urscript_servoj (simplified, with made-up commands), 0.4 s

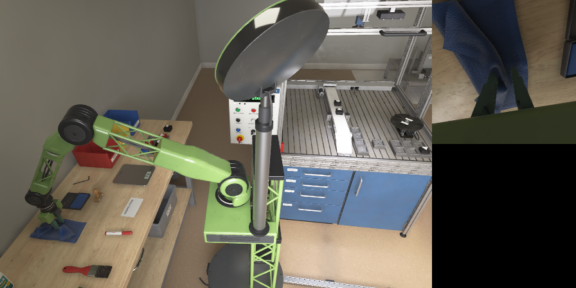R joints -8 53 90 0 36 14, 941 129 120, 0 0 -100, -9 -100 0, 28. Torso joints 752. Base. Camera 6 958 1296, 10 -78 -62, -100 -7 -6
servoj([-0.1447, 0.9330, 1.5768, 0.0031, 0.6331, 0.2356])
rq_move(187)
set_torso([0.752])
set_base([0.000, 0.000, 0.0000])

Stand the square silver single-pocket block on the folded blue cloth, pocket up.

servoj([-0.1706, 0.9207, 1.5523, 0.0022, 0.6695, -0.2042])
rq_move(207)
set_base([0.000, 0.000, -0.0004])
